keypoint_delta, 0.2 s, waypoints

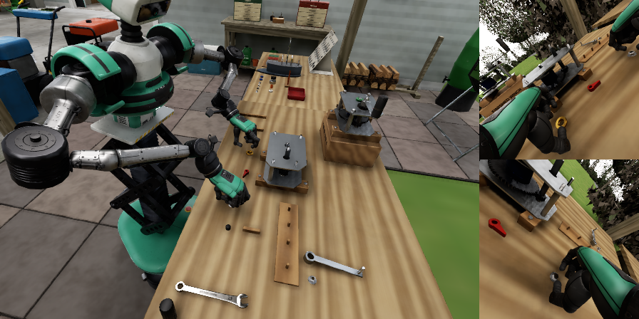R 4 585 512, -2 100 -6, 98 0 -21, 11, tips 18 28 106, 18 66 108, 6 43 74, -10 40 66, -22 39 60. L 59 566 786, 18 96 -23, -83 27 49, 25, tips 16 -19 106, 16 -75 107, 6 -43 75, -10 -40 66, -21 -39 60. Base. Camera 1447, 3 62 78, 100 -5 0

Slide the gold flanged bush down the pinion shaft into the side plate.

R498503494500501510510500513t500500500i500499499m500500499r500500500l501500500 L535509500449497512449514506t500500500i500500500m500501500r500500500l500500500
